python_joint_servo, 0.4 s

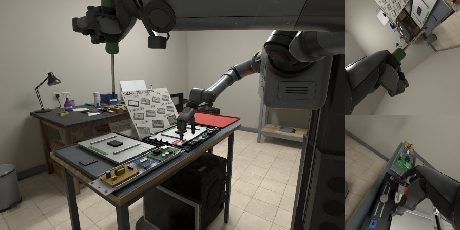R joints 48 71 -78 128 56 -33 11, 453 -87 64, 1 1 -100, 42 91 2, 61, tips 17 -8 123, 28 96 125, 6 44 75, -13 40 67. L joints 120 144 -120 116 -44 21 41, 514 492 454, 88 45 -12, -44 89 13, 0, tips 23 -35 94, 25 -44 66, 6 -38 66, -13 -38 60. Torso joints 728. Base. Camera 195 796 370, 34 -91 -22, -94 -35 -1
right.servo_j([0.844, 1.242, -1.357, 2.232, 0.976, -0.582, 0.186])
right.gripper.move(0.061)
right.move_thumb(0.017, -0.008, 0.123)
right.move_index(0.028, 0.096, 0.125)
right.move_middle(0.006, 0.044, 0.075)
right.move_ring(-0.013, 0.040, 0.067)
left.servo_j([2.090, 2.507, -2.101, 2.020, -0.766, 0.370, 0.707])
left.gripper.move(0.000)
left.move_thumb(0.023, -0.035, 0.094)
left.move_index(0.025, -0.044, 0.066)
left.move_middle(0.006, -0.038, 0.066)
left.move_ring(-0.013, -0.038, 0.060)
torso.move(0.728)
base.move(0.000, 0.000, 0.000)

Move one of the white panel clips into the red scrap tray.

right.servo_j([0.973, 1.187, -1.391, 2.081, 1.446, -0.612, -0.152])
right.gripper.move(0.031)
right.move_thumb(0.017, 0.014, 0.109)
right.move_index(0.026, 0.076, 0.109)
right.move_middle(0.006, 0.044, 0.074)
left.servo_j([2.088, 2.507, -2.100, 2.021, -0.766, 0.371, 0.709])
left.move_thumb(0.023, -0.036, 0.094)
left.move_index(0.025, -0.045, 0.064)
left.move_middle(0.006, -0.037, 0.060)
